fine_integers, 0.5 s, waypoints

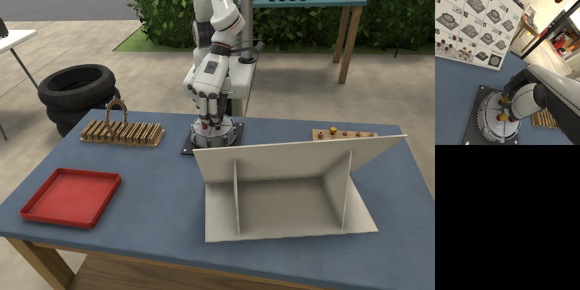R 547 130 106, -1 -1 -100, 95 -31 -1, 12, tips 22 51 176, 33 84 177, 9 83 177, -14 61 80, -31 59 72. Base. Camera 1304 316 636, -75 -19 -64, -19 98 -7
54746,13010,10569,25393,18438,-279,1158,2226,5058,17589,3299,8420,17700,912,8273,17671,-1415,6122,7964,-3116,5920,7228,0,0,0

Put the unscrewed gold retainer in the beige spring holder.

54763,12948,10512,21770,22673,-76,0,2247,6198,17246,3238,8020,17572,906,7875,17488,-1434,6164,7931,-3046,5873,7279,-6,10,2
